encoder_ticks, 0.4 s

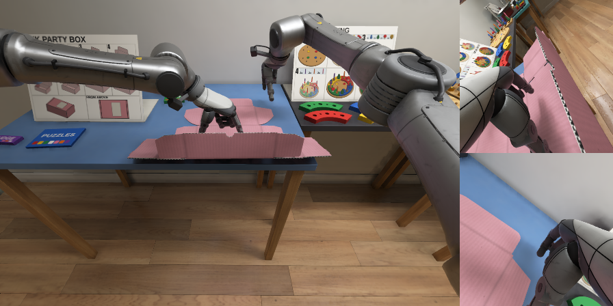R joints 93 34 -70 36 -102 66 -158, 864 -139 884, -5 0 -100, 100 0 -5, 76, tips 6 -29 124, 17 79 124, 7 47 80, -11 43 71. L joints 101 56 -89 114 103 -40 -5, 605 25 864, 9 1 -100, -18 98 0, 74, tips 9 10 133, 16 -112 134, 6 -47 80, -11 -44 72. Torso joints 501. Base. Head 0 41. Camera 140 0 1207, 75 0 -66, 0 -100 0
3102,2435,1254,2456,892,2804,255,76,6,-29,124,17,79,124,7,47,80,-11,43,71,3192,2688,1040,3347,3214,1594,1994,74,9,10,133,16,-112,134,6,-47,80,-11,-44,72,501,0,0,2048,2047,2518

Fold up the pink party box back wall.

3102,2435,1254,2455,892,2804,254,76,6,-32,123,17,78,124,7,47,80,-10,43,71,3191,2691,1017,3383,3149,1618,2045,73,9,10,133,16,-113,134,6,-47,80,-11,-44,72,501,0,0,2048,2048,2518
